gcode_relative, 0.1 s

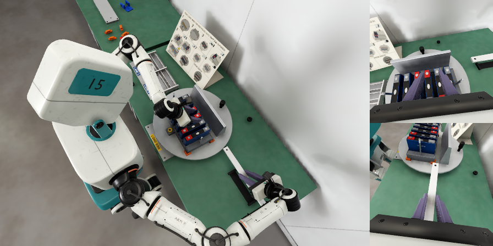R 490 -435 152, 6 57 -82, 99 -11 0, 25. L 463 -77 219, 64 -9 -77, -14 -99 0, 48. Base. Camera 106 -384 1096, 30 31 -90, 81 -59 6

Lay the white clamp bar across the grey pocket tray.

T1 G91 G1 X-2.3 Y21.1 Z8.4 A0.0 B0.0 C0.0 S0.5
T2 G91 G1 X9.2 Y21.4 Z-2.0 A0.2 B0.2 C-0.5 S47.8
